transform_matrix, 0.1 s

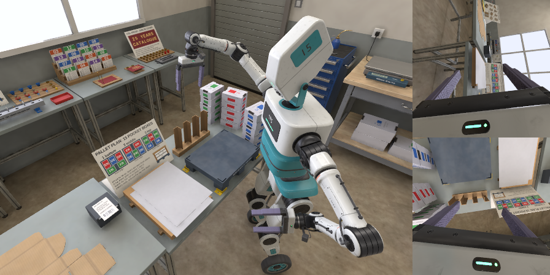R 494 -361 501, 10 4 -99, 88 45 11, 128. L 257 294 154, 96 -21 -18, 17 -3 98, 128. Base. Camera 542 841 1122, -9 -77 -64, -99 12 0
right matrix: -0.455 0.884 0.105 0.494 0.890 0.454 0.036 -0.361 -0.016 0.110 -0.994 0.501; gripper: 0.128
left matrix: 0.210 0.172 0.962 0.257 0.978 -0.034 -0.207 0.294 -0.003 0.984 -0.176 0.154; gripper: 0.128
base: 0.000 0.000 0.000

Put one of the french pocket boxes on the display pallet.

right matrix: -0.166 0.980 0.109 0.491 0.986 0.164 0.030 -0.467 0.011 0.113 -0.994 0.460
left matrix: 0.209 0.173 0.963 0.257 0.978 -0.035 -0.206 0.294 -0.002 0.984 -0.176 0.155
